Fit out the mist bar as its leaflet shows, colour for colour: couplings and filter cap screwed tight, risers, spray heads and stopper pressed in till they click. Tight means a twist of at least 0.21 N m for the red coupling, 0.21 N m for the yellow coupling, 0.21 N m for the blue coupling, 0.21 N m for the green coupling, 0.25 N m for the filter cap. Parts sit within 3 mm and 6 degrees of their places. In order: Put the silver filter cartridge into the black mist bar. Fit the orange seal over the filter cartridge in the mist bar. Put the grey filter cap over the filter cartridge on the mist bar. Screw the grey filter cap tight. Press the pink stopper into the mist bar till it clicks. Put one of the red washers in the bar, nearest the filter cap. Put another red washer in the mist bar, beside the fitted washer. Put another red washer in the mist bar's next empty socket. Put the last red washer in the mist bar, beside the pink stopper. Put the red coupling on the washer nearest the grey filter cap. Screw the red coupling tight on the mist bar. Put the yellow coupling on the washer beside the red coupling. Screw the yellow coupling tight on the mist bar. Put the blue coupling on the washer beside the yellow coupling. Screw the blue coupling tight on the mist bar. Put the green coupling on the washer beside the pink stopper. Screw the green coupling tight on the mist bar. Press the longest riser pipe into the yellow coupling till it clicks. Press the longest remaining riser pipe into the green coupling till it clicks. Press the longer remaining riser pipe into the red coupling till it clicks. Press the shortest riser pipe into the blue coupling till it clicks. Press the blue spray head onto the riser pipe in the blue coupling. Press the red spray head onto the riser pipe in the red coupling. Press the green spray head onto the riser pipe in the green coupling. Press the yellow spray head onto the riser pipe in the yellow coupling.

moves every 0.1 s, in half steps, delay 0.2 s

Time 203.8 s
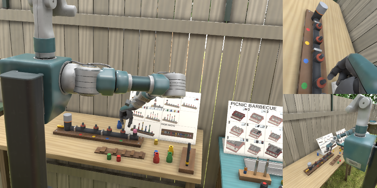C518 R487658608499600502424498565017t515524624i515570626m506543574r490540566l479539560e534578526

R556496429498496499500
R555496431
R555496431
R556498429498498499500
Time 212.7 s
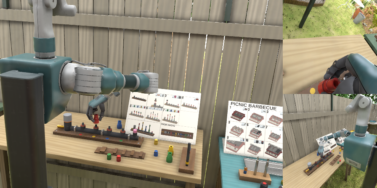C518 R443655616500600500409499459024t515526624i524565625m506566626r490543556l478542551e508586565

R449506530502482501500
R457516523502486501500
R467522517501490498500
R473522513501494498500
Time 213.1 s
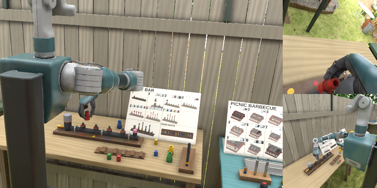C518 R430655624500600500417500445024t515526624i524565625m506566626r490543556l478542551e492588575

R480518508
R485512504502498501500
R490506502500498500500
hold
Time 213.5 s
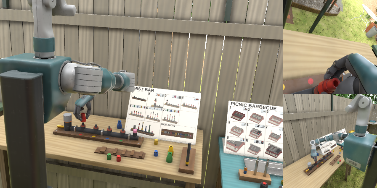C518 R424660627500600500420500441024t515526624i524565625m506566626r490543556l478542551e483591579

hold
R499500497
hold
hold
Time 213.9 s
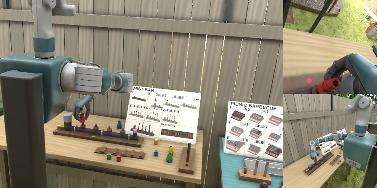C518 R423661628500600500420500440024t515526624i524565625m506566626r490543556l478542551e481592579

R499500497499500502500t502511498
R501502498
R503504499496500503500
R502506501496500504500
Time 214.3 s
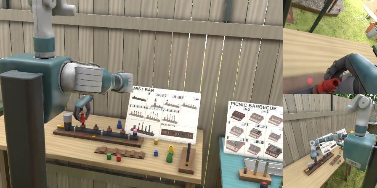C518 R423661627500600500420499440024t516526624i524565625m506566626r490543556l478542551e481592579

R500508500496500503500
R499510497e491500504
R497510496
R496508498
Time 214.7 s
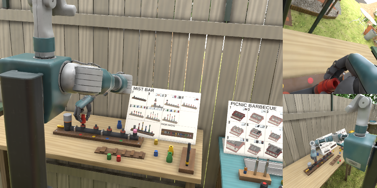C518 R424662628497600497420496440024t517526625i524565625m506566626r490543556l478542551e480593579

R498506499
R499504497
hold
Rt500511497m499494498
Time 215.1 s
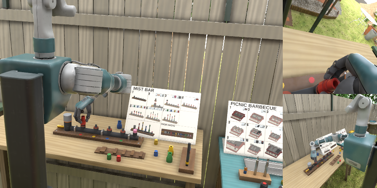C518 R424664628497600497420496440024t517526625i524565625m506566626r490543556l478542551e479593579

hold
hold
hold
hold
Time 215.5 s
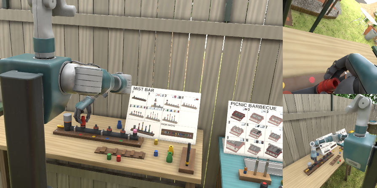C518 R424665628497600497420496440024t516527624i524565625m506566626r490543556l478542551e479594579

hold
R499500497
hold
Rt499510498
Rt500511497i500494498
